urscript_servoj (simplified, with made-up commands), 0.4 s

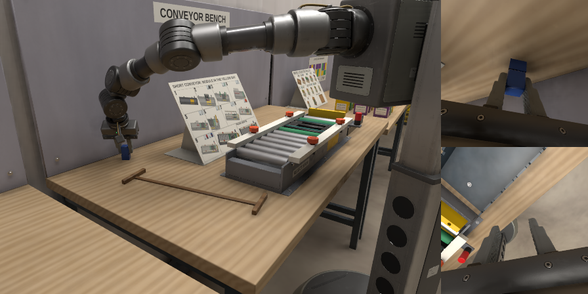R joints 132 49 -130 130 -69 16 -15, 411 -341 1047, 0 0 -100, 0 -100 0, 46. L joints 81 74 -118 51 -32 34 66, 489 740 855, 44 -16 -88, 34 94 0, 26. Torso joints 755. Base. Camera -570 850 1214, 86 -39 -33, -41 -91 1
right: servoj([2.3004, 0.8588, -2.2644, 2.2702, -1.1970, 0.2808, -0.2682])
right: rq_move(147)
left: servoj([1.4204, 1.2835, -2.0565, 0.8832, -0.5599, 0.5949, 1.1519])
left: rq_move(196)
set_torso([0.755])
set_base([0.000, 0.000, 0.0000])

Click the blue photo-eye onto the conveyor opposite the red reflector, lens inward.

left: servoj([1.4369, 1.2873, -2.0591, 0.8878, -0.5758, 0.5922, 1.1446])
left: rq_move(255)
set_base([0.000, 0.000, 0.0001])
